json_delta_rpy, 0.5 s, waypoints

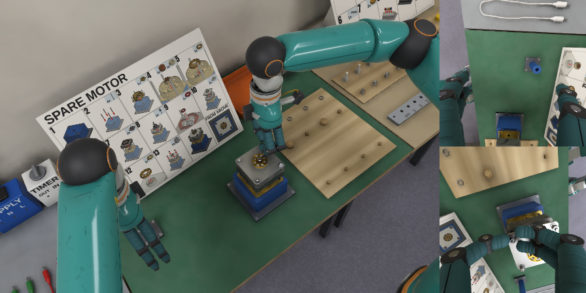R 543 -92 127, -5 9 -99, -89 45 9, 7, tips 0 -13 130, 12 11 130, -12 12 131. L 596 225 172, 0 0 -100, 97 -25 0, 126, tips 0 76 146, 12 -74 147, -12 -74 147. Base. Camera 277 262 778, 44 -36 -82, -75 -65 -11

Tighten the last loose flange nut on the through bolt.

{"right": {"position": {"x": 4.4, "y": 1.0, "z": -0.2}, "rotation": {"roll": 0.7, "pitch": -4.4, "yaw": 41.2}, "thumb": {"thumb_x": 0.0, "thumb_y": 0.3, "thumb_z": -0.4}, "index": {"index_x": 0.0, "index_y": 0.5, "index_z": 0.3}, "middle": {"middle_x": 0.0, "middle_y": 0.4, "middle_z": -0.2}}, "left": {"position": {"x": -0.2, "y": 0.1, "z": -0.2}, "thumb": {"thumb_x": 0.0, "thumb_y": -0.1, "thumb_z": 0.1}, "index": {"index_x": 0.0, "index_y": 0.1, "index_z": 0.1}, "middle": {"middle_x": 0.0, "middle_y": 0.1, "middle_z": 0.1}}}
